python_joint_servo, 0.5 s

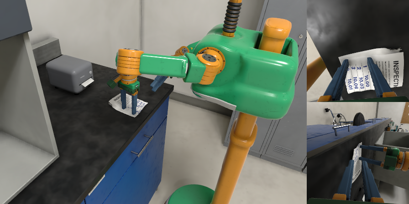R joints 36 61 -67 124 -83 24 -136, 314 -1 59, 20 88 -42, 11 41 91, 18. L joints 101 38 -117 104 94 -68 -38, 359 139 14, 1 -1 -100, 98 -22 1, 45. Torso joints 782. Camera -62 835 610, 34 -75 -57, -90 -44 4
right.servo_j([0.632, 1.064, -1.163, 2.157, -1.442, 0.427, -2.371])
right.gripper.move(0.018)
left.servo_j([1.768, 0.657, -2.047, 1.824, 1.635, -1.179, -0.671])
left.gripper.move(0.045)
torso.move(0.782)

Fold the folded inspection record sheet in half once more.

right.servo_j([0.737, 1.154, -1.013, 2.160, -1.198, 0.597, -2.414])
left.servo_j([1.765, 0.656, -2.050, 1.825, 1.629, -1.175, -0.666])
